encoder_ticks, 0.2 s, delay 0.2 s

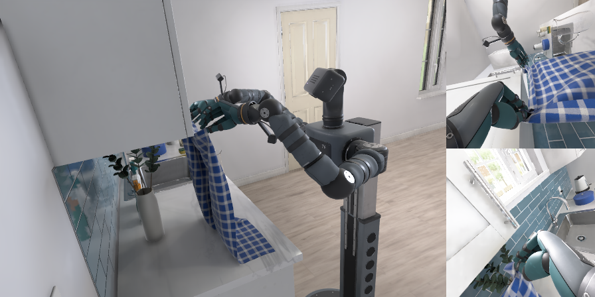R joints -20 126 47 104 -117 60 -33, 554 -276 468, 87 35 -33, 38 -93 1, 0, tips 13 38 123, 21 47 124, 3 49 126, -13 47 122, -28 49 109. L joints 94 28 -42 85 88 -57 -64, 551 8 470, 87 -33 -36, 25 93 -26, 0, tips 15 -40 124, 22 -52 126, 2 -47 125, -12 -47 121, -28 -49 109. Torso joints 774. Camera 752 790 673, -29 -90 -32, -93 34 -13
1823,3486,2581,3236,711,2735,1668,0,13,38,123,21,47,124,3,49,126,-13,47,122,-28,49,109,3113,2372,1566,3015,3047,1400,1321,0,15,-40,124,22,-52,126,2,-47,125,-12,-47,121,-28,-49,109,774

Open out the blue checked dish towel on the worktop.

1683,3513,2559,3197,597,2657,1749,0,19,70,107,18,28,114,5,37,120,-13,47,122,-28,49,109,3006,2374,1524,3015,2985,1510,1204,0,20,-75,105,18,-28,115,5,-38,120,-12,-47,121,-27,-49,109,774
